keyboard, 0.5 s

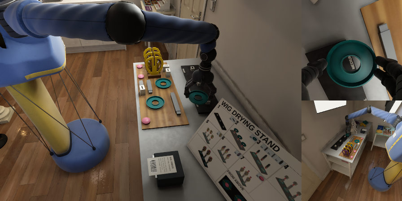R 266 653 748, -1 100 0, -95 -1 32, 107, tips 0 -67 177, 15 61 178, -15 62 178. Base. Camera 1556, -2 68 74, 100 2 0

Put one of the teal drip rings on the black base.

> d64 f13 w25 x15
